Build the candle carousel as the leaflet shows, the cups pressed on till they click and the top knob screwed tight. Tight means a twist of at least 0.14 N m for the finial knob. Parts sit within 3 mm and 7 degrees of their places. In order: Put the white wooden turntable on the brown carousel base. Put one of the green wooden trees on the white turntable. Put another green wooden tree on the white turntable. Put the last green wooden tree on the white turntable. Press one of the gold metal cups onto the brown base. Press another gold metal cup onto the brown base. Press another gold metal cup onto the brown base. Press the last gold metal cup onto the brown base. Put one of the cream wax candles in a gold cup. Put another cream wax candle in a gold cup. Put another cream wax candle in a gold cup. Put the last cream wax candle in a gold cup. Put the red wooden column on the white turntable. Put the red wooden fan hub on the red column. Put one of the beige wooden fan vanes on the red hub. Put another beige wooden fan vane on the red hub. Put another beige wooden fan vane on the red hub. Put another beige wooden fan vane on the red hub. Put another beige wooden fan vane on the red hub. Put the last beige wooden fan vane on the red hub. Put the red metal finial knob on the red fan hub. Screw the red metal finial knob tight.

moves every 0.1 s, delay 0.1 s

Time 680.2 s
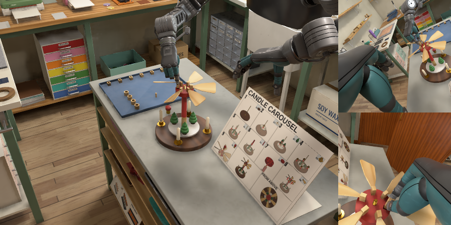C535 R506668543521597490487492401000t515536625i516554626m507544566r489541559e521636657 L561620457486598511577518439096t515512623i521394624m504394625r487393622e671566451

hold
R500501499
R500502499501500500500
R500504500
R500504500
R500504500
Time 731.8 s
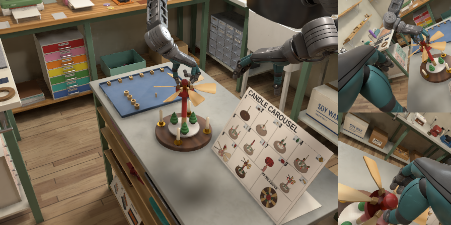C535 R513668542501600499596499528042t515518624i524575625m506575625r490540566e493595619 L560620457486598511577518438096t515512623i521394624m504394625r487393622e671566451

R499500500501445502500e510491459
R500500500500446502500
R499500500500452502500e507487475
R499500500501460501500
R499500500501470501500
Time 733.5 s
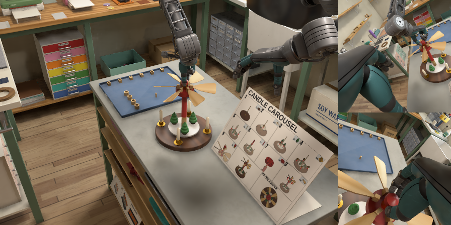C535 R513668542500600500512500599024t515527624i523567625m506566625r490540566e498589597 L561620457486598511577518439096t515512623i521394624m504394625r487393622e671566451

R500500501500511500500r500500497
R500500501500519500500t504531487i498485495m499484494r500500497e498503505
R501501501500529500500
R501501501500537500500r500500497
R501501501500546499500t503531487r500501497e493510523
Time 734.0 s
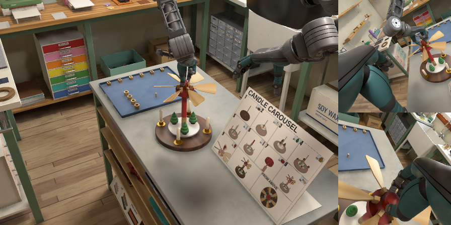C535 R513669542500600500538500593020t515530624i523565624m505564624r490541561e498591599 L560620457486598511577518438096t515512623i521394624m504394625r487393622e671566451

R501501501500551499500
R501501501500554500500e490506537
R501501500500554500500r500501498
R501501500499554500500e492502545
R501500500499554499500
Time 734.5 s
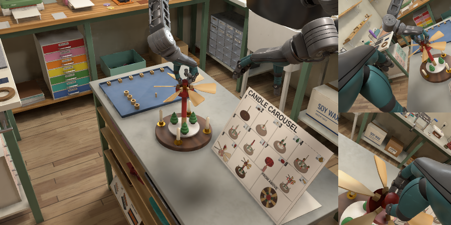C535 R513669542499600500595501530020t515530624i523565624m505564624r490542558e494595615 L560620457486598511577518439096t515512623i521394624m504394625r487393622e671566451

R501500500499554499500
R501501500499554500500e499495548
R501501500499552500500
R501501500499549499500e501485534
R500501500500543499500
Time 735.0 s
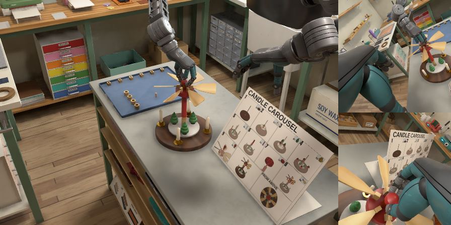C535 R513669543499600500580501439019t515530624i523565624m505564624r490542556e492593639 L560620457486598511577518439096t515512623i521394624m504394625r487393622e671566451

R500501500500536500500e499478513
R500501500500532500500e500486509
R500501500500531500500e503504513
R501501499500532500500e507524517
R500501499500531500500t502531487r499501499e509533516
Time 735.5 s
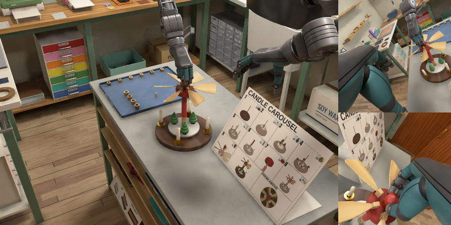C535 R513669543500600500526500403019t515530624i523565624m505564624r490542556e493587648 L560620457486598511577518439096t515512623i521394624m504394625r487393622e671566451

R500501499500527500500
R499501499500522500500
R499502499500519501500
R499502499500518501500
R499502499500518500500
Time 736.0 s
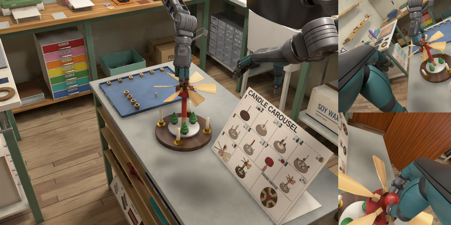C535 R513669543500600500482500402019t514530624i523564624m505564624r489543555e496599652 L561620457486598511577518439096t515512623i521394624m504394625r487393622e671566451

R499503499500517500500
R499503499500517500500
R499503499501517500500
R499503499501518500500
R498503499501518501500
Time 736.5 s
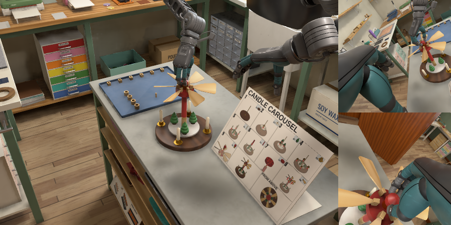C535 R514669542500600499453500412019t512530624i523564624m505564624r489543555e498605651 L561620457486598511577518439096t515512623i521394624m504394625r487393622e671566451

R498503500501518501500e501509488
R498503500501517500500t508532487i499488496
R498503500501517500500
R498502501501518500500
R498502500501518501500t510530488
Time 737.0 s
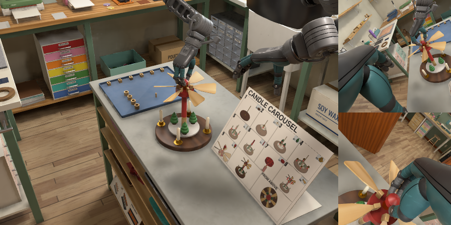C535 R514669542500600499429500429019t509530623i524562624m505564625r489543555e498610646 L561620457486598511577518439096t515512623i521394624m504394625r487393622e671566451

R498502500501518501500
R498502501501518500500t512529489i497490497e502509484
R498503501501518500500t513529489m500486494
R498503501501518500500t514528489i497491497e502507482
R499503501501518500500e501504481
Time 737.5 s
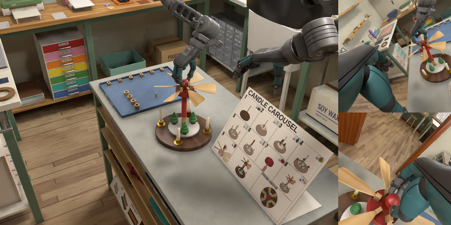C535 R514669542500600499411500454018t508530623i524562624m505564625r489543555e500615639 L561620457486598511577518438096t515512623i521394624m504394625r487393622e671566451

R499502501501518500500t515528490
R499502501502516500500t510517495i498494498m500492496
R499501500502511500500t502503500i500498500m500499500
R500500499501506500500t500498500i500501500m500503500
R500500499501504500500t500496500i500503500m500505501
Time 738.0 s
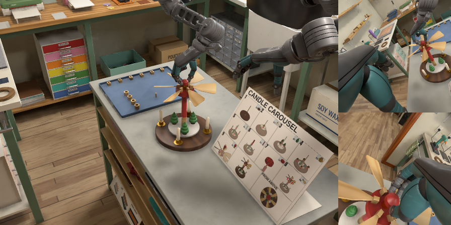C535 R513669542500600500402500479019t508530623i524564625m505564624r489543555e501618632 L561620457486598511577518438096t515512623i521394624m504394625r487393622e671566451

R500499500501503500500t502491500i500508500m500509500r500499502
R500498500501503500500t506488500i500512500m500510500r500499505
R500498501500498500500t506491501i500508501m501507500
R500500500500488500500t505496501r501499505
R499500501500476500500t503500501r501499505e493484520
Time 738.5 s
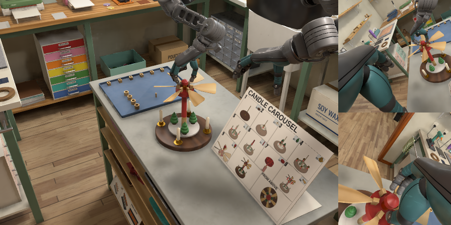C535 R513668542500600500402500482042t512518623i524575625m506575625r489542559e501618631 L561620457486598511577518438096t515512623i521394624m504394625r487393622e671566451

R500500501500464500500
R500500501500455500500t501501500r500499504
R500501501500451500500e494471537
R499499500500454500500
R499499500500464500500
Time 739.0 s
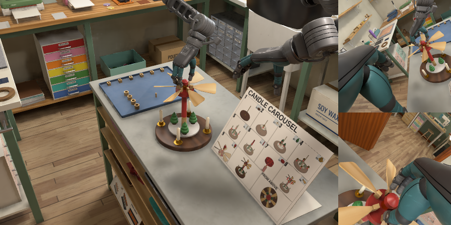C535 R513669542499600501432500427043t515518624i524575626m506575625r490541566e497608645 L561620457486598511577518439096t515512623i521394624m504394625r487393622e671566451

R500499500499475499500
R501500500499487499500
hold
hold
hold
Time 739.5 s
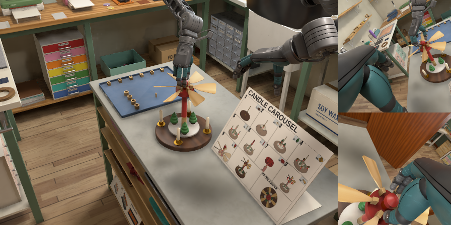C535 R513668542500600500465500406043t515518624i524575626m506575625r490540566e497601652 L561620457486598511577518439096t515512623i521394624m504394625r487393622e671566451

Rt500509500i500490500m500491500
Rt500512500i500488500m500489500
R500501499t500512500i500488500m500488500
Rt500504500m500495500
Ri500497499m500499500
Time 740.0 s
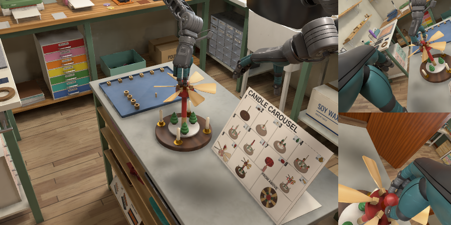C535 R513668542500600500464500407023t514527625i524564626m506565625r490540566e497601651 L561620457486598511577518438096t515512623i521394624m504394625r487393622e671566451

Rt502517495i499492497m500495497r500500498
Rt504529489i498487495m499489495r500500497
Rt504534486i497484494m499486494
Ri497483494m499486494r500500497
Rt505533486i497482494m500485494r500500497
R500501499500501500500t505532487i497483494m500486494
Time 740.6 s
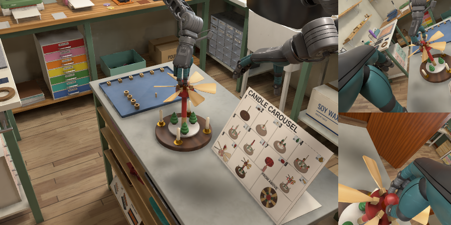C535 R513669542500600500464500407019t514529624i524563625m506563624r490540562e497601651 L561620457486598511577518438096t515512623i521394624m504394625r487393622e671566451

R500501499500502500500t504530488i497484494m500487494r500500497
R500501499500505500500t504527490i497486495m499489495
R500502499500511500500t504525491i498487496m499490496r500501497
R500502499500515500500t504523492i498488496
R499503500500517500500t505522493i498489497m500491497r500501498e501509491
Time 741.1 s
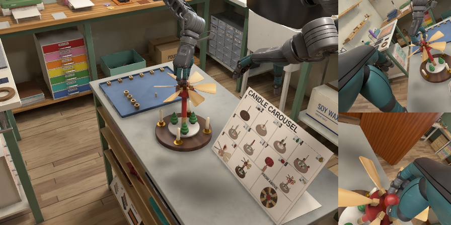C535 R514669542500600500455500411020t512528624i524562625m506563625r490541558e497603651 L561620457486598511577518439096t515512623i521394624m504394625r487393622e671566451

R499503500500515500500i498490497r500501498
R499503501500509500500t508522493i498491497
Rr500501499
Rt510521493i498492497
R499503501501501500500t511522493i498491497
Rt511523493m499490496
hold
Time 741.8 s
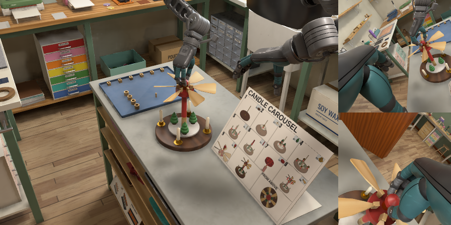C535 R514669542500600500441499419020t511528624i525561625m506564625r490543556e497606648 L561620457486598511577518438096t515512623i521394624m504394625r487393622e671566451

R499503501500504500500t511524493i497490497
R499503501500510500500
R499503500501515500500t512524492
R499503500501518500500
R499503501501519500500
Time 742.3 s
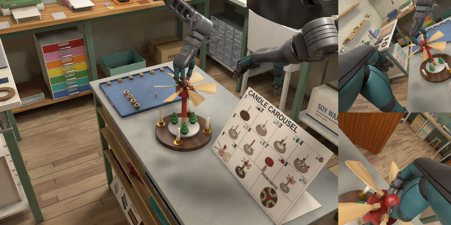C535 R514669542500600500431500428019t510528624i525561625m506564625r490543556e498608646 L561620457486598511577518439096t515512623i521394624m504394625r487393622e671566451

R499502501500518500500t514523492i497489496
R499502500500518500500e502508485
R500502500500519500500t516522493
R501501499500516500500t510513497i498492497m500495498
R501501499500511500500t501502500i500498500m500501500
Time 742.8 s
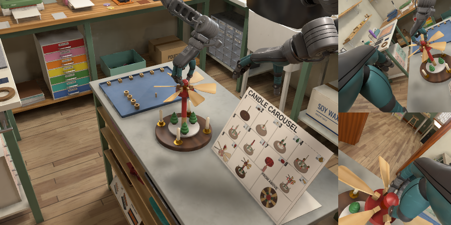C535 R513669543500600500412500452018t510529623i524563626m505562624r490543556e499612640 L560620457486598511577518438096t515512623i521394624m504394625r487393622e671566451

R501500498500506500500t499498500i500501500m500503501
R501500499500504500500t499497500i500503500m500505501
R501499499500503500500t501493499i500510499m500509500r500499502
R500499500500503500500t504489500i500514499m500512500r500499505
R500498500500499500500t504492501i499510500m501508500r500499505
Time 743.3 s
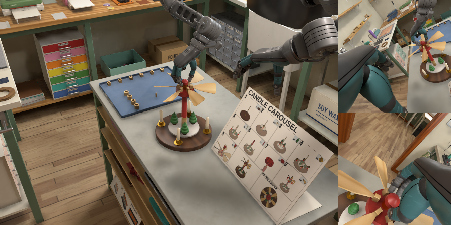C535 R513669542500600500408500460031t510523623i525569625m505570625r490542557e499615636 L561620457486598511577518439096t515512623i521394624m504394625r487393622e671566451

R500499500500489500500t504496501i499504500r500499506
R500499500500476500500r500499505e494483519
R500500501501463500500t502501500i500499500r500499504
R499500501500455500500r500499503
R500500501500451500500
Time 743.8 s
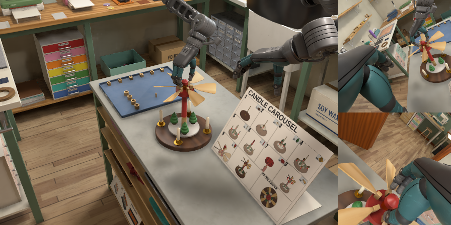C535 R513669542500600501430500429044t515518624i524576625m506576625r490540565e498609643 L560620457486598511577518439096t515512623i521394624m504394625r487393622e671566451

R499499500499454500500r500500501e496472521
R499499500499463499500
R499499500499475499500
hold
R499500500500496500500
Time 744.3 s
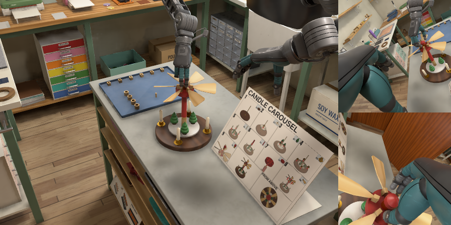C535 R513668542500600500486500401043t515518624i524576625m506576625r490540566e496598652 L560620457486598511577518439096t515512623i521394624m504394625r487393622e671566451

hold
R500500500500500500500
Rt500509500i500491500m500491500
Rt500512500i500488500m500488500
R500501500t500512500i500488500m500488500
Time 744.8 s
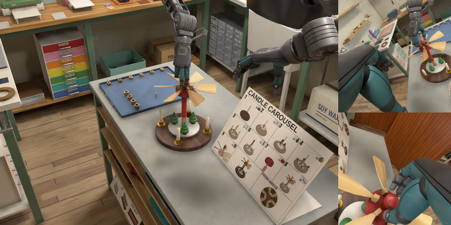C535 R513668542500600500487500401035t515522624i524572626m506571625r490540566e496597652 L561620457486598511577518438096t515512623i521394624m504394625r487393622e671566451

Rt500502500i500498500m500499500
Rt501511497i499496499m500497498r500500498
Rt502524491i498490496m499491495r500500497
Rt504533486i498485494m499485493
Rt503531487r500500497
Rt504532487i498484495m500484494r500500497
R499500499
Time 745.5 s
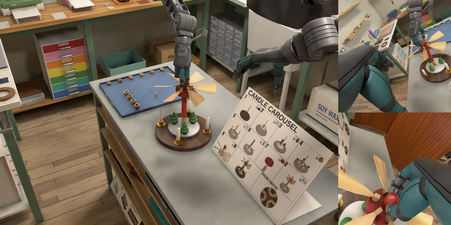C535 R513669543500600500487500401020t515530624i524564625m506564624r490540563e496597652 L561620457486598511577518438096t515512623i521394624m504394625r487393622e671566451

Rr500500497
R500501500500502500500t503531487m499485494
R500501500500505500500t502530488i497486495m499486494r500501497
R500502500500511500500t502528488m499487494
R499502500500515500500t503527490i498487496m499487495r500501498
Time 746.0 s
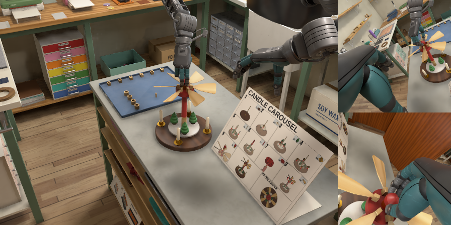C535 R513669542500600500484500401020t515529624i524563625m507564625r490540559e496598652 L561620457486598511577518439096t515512623i521394624m504394625r487393622e671566451

R499502500500517500500r500501498
R498503500500515500500t506527490i498488496e501508496
R498503500500509500500
Rt508526491i497490497r500501500
Rt509525491m498487494
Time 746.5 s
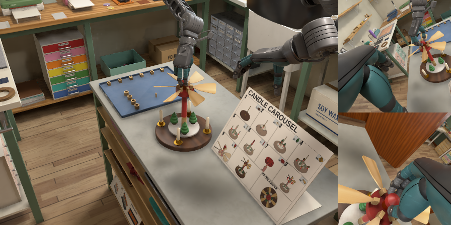C535 R514669542500600499462500407019t511529624i525562625m507565625r490542556e497602651 L561620457486598511577518438096t515512623i521394624m504394625r487393622e671566451

Rm498488495
R498502500501503500500t510524492m499488495
R499502500501509500500
R499502500500514500500t510525491i498489496
R499502500500515500500
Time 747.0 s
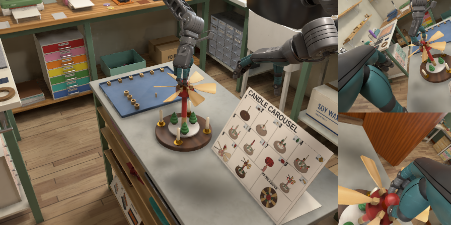C535 R513669542500600500458500409019t511529624i524563625m506564625r490543556e497603651 L561620457486598511577518439096t515512623i521394624m504394625r487393622e671566451

R500502500500515501500
R500502500500516501500t513525491i497489496m499488495
R500502500500514500500t509515496i498493498m500493497
R500501500500510500500t503502500i499499500m500499500
R500500499500506500500t501498500i500501500m500502500
